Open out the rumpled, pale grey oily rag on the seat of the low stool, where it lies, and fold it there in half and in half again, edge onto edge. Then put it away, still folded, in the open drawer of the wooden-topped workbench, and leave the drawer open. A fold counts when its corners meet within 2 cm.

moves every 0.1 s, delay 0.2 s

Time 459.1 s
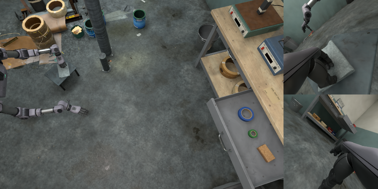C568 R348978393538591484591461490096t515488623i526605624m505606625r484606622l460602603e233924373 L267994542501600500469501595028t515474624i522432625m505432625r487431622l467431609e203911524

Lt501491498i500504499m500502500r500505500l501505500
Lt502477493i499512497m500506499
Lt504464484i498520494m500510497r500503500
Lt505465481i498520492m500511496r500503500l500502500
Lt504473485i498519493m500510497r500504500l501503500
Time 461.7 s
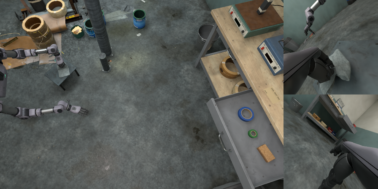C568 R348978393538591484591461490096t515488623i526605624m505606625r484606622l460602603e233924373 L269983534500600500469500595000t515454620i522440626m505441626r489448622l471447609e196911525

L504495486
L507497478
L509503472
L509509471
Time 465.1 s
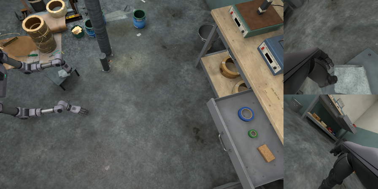C568 R349978393538591484591460490096t515488623i526605624m505606625r484606622l460602603e233924373 L289976513467591525427459555029t515475625i522431626m505432625r487431622l467431609e215923489

hold
L501503500t500503500i500497500m500497500r500497500l499497500
L501507500501501501500t500506500i501494500m500494500r499494500l499494500
L501510500t500509500i501491500m500491500r499491500l498491500
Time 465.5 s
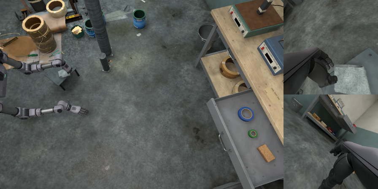C568 R348978393538591484591461490096t515488623i526605624m505606625r484606622l460602603e233924373 L289977513466591525427458554029t515475625i522431626m505432625r487431622l467430609e215923488

L501512500501501502500t500511500i501490500m500489500r499490500l498490500
L501512500502500502500t500511500i501489500m500489500r499489500l498490500
L501511501502500502500t500511500i501489500m500489500r499489500l498491500
L501512500t500511500i501489500m500489500r499489500l499493499
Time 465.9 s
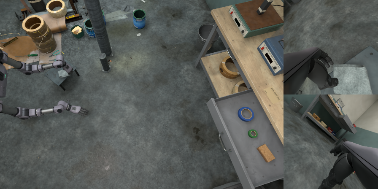C568 R348978393538591484591461490096t515488623i526605624m505606625r484606622l460602603e233924373 L289981513464589527429455554050t515486625i523421626m505420626r486420622l465419610e218922487

L501512500501501501500t500508500l499496499
L501512500502501502500l499497499
L501512500
L501511500501500501500
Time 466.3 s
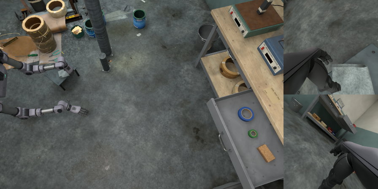C568 R348978393538591484591460490096t515488623i526605624m505606625r484606622l460602603e233924373 L290986514462588529431452554074t515498625i525409626m505408626r485408622l464413610e220922486

L500512501
L500512501
L500511500
L500512500
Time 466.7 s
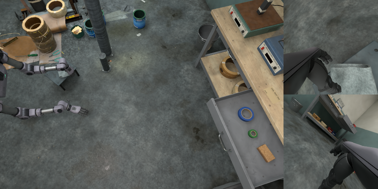C568 R348978393538591484591460490096t515488623i526605624m505606625r484606622l460602603e233924373 L290992514460587531431450553076t515499625i525408626m505408625r485408622l463409608e222921486

L500512500
L500511500
L500511500
L500509500
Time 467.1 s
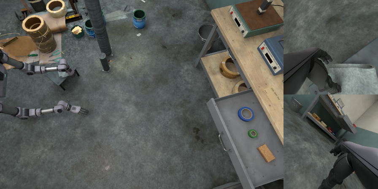C568 R348978393538591484591460490096t515488623i526605624m505606625r484606622l460602603e233924373 L290997514461587531431450553076t515499625i525408626m505408625r485408622l463409608e223921486

L500507499
L502505498501500501500t500499500
L503504497501500502500
L504503496501500502500t500496500
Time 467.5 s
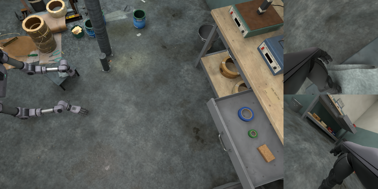C568 R349978393538591484591460490096t515488623i526605624m505606625r484606622l460602603e233924373 L290999514460586531432450553079t515501624i525408626m505408625r485408622l463409608e226920485

L504502495501500501500t500494501
L505502495502500501500t500492501
L504502495502500502500t500492501
L504502495501500502500t500491501
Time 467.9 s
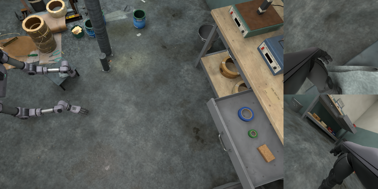C568 R348978394538591484591460490096t515488623i526605624m505606625r484606622l460602603e233924373 L292999513458584533433446551081t515503624i525408626m505408625r485408622l463409608e229919484

L504502495501500502500t501491501
L503502497t501491501
Lt501490501
hold
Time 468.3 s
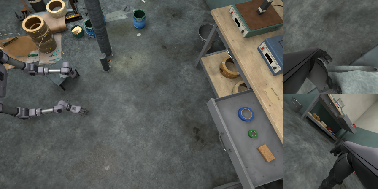C568 R348978394538591484591460490096t515488623i526605624m505606625r484606622l460602603e233924373 L294999511455582535435442550079t514502624i525408626m505408625r485408622l463409608e233917482

hold
L498501499t500497501i500502500m500503500r500502500l501503501
L497501500500500500500t500499500i500504500m500505500r500504500l501504501
L497501501l501504501
L496500501t501500500i500504500m500505500r500504500l501505500
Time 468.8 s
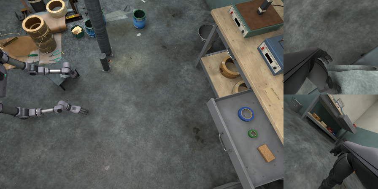C568 R348978394538591485591461490096t515488623i526605624m505606625r484606622l460602603e233924373 L294999511455582536435442550077t515501624i524409626m505409625r485409622l463410609e233917482

L496499502i500504500m500505500r500504500l501505500
L496499502500500501500i500504500m500505500r500504500l501504500
L497499502i500504500m500505500r500504500l501505500
L498499502t500499500i500504500m500505500r500505500l501505500
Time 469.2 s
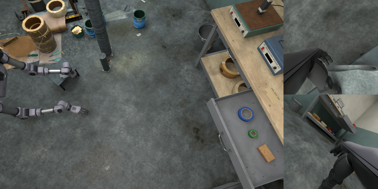C568 R348978393538591484591461490096t515488623i526605624m505606625r484606622l460602603e233924373 L293999512454581536435442550072t515502624i524414626m505416626r486414622l464417609e232917483

L498499502500500500500i500504500m500505500r500505500l501504500
L497498502i500505500m500505500r500505500l501505500
L497498501501500501500i500505500m500505500r500505500l501505500
L497499501i500505500m500505500r500505500l501504500
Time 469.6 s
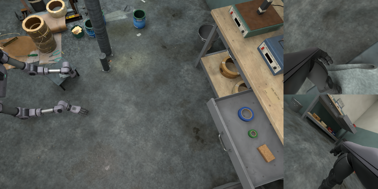C568 R349978393538591484591460490096t515488623i526605624m505606625r484606622l460602603e233924373 L292999513454581536436441549066t515501624i524419626m505422626r486420622l466422609e231918483

L498499501i499506500m500505500r500506500l501505500
L498498502i499506500m500506500r501506500l501505500
L499497502497500497500i499506500m500506500r501506500l501505500
L498496502494500492500i499506500m500506500r501506500l501505500
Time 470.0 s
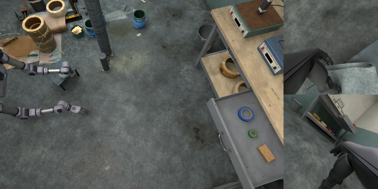C568 R348978393538591484591461490096t515488623i526605624m505606625r484606622l460602603e233924373 L291999513453580537436440549059t515501624i523426626m505428626r487426622l467429609e230918483

L497495502492500489500i499506500m500506500r501506500l501505500
L496494503490500487500i499506500m500506500r501506500l501505500
L498494502489500486500i499507499m500506499r501506500l501505500
L499495501489500487500i499507499m500506499r501506499l501505500
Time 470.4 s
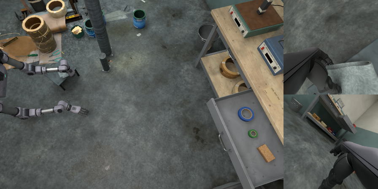C568 R348978393538591485591461490096t515488623i526605624m505606625r484606622l460602603e233924373 L290997514464589529430454554051t515501624i522434626m505436626r488434622l468435609e220922487

L500495501491500489500i499506500m500505500r501506499l501505500
L500495501492499491500m500504500r501506500l501505500
L500497500494500493500i500504500m500504500l501506500
L500497499495500494500i499506500m500505500r500505500l501506500
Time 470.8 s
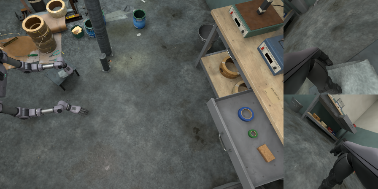C568 R348978394538591485591461490096t515488623i526605624m505606625r484606622l460602603e233924373 L291995514481597516423475559044t515501624i521442625m505443625r488442621l470441609e211923494

L500498500497500496500m500505500r501506500l501506500
L500499500498500497500i499506499m500505500l501506500
Li499506499m500505500r500505500
Lt500490501i500504498m500501499r500504500
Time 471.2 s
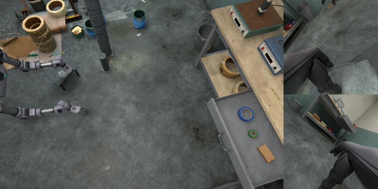C568 R348978393538591485591461490096t515488623i526605624m505606625r484606622l460602603e233924373 L291994513488599510422485561038t515501624i521447626m505448625r489448622l471448610e207923496

Lt501470499i499512495m500505497
Lt503452492i498520490m500510494
Lt504449483i498522488m500514494
Lt504459482
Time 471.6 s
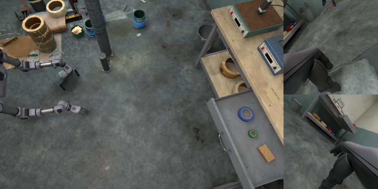C568 R348978393538591484591461490096t515488623i526605624m505606625r484606622l460602603e233924373 L291994513489599509422486561013t515484625i520458622m505453623r489453622l472452610e207923496

Lt504460482
Lt505459481
Lt505459481
L500500500t505458481
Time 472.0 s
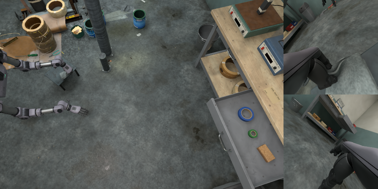C568 R348978393538591484591461490096t515488623i526605624m505606625r484606622l460602603e233924373 L291994513489599509422486561003t515476624i520459622m505458623r489453622l472452610e207923496

L500499500
L501491499
L501481499
L502470499
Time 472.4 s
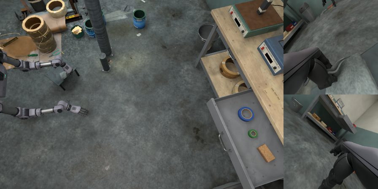C568 R348978393538591484591461490096t515488623i526605624m505606625r484606622l460602603e233924373 L291992513489599509422486561003t515476624i520458622m505457623r489453622l472452610e207923496

L502462500
L504455505500498500500
L506454512500495501500
L509457524500491502500
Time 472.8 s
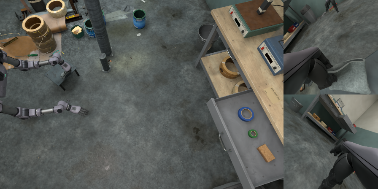C568 R348978393538591484591461490096t515488623i526605624m505606625r484606622l460602603e233924373 L292976513490599509421486560003t515475624i520458622m505457623r489453622l472452610e204923499

L511462533501487503500
L512463538502485503500
L511463537502485502500
L510462535501485501500
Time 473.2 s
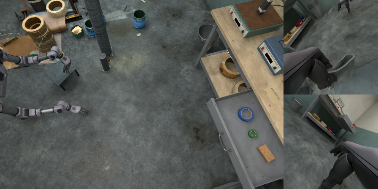C568 R348978393538591485591461490096t515488623i526605624m505606625r484606622l460602603e233924373 L296959526485598508412483545003t515475624i520458622m505457623r489453622l472452610e208918510

L508462534501484501500
L507461534502484501500m500509494
L506460533502484500500
L504459531501484499500
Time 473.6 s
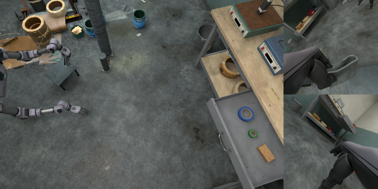C568 R348978393538591485591461490096t515488623i526605624m505606625r484606622l460602603e233924373 L300942541482598506404481522003t514475623i520458622m505457623r489453622l472452610e212911522

L503457532501483499500
L502457531501483499500
L501456529501483498500t507459481
L499456527501483498500
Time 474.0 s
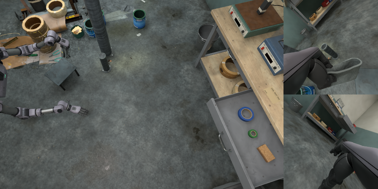C568 R348978393538591485591461490096t515488623i526605624m505606625r484606622l460602603e233924373 L301923555482598503402482497002t513475623i520458622m505457624r489453622l472452610e214902533

L498455527500483497500
L497455526500482496500
L495456525501483496500
L494459521500485496500
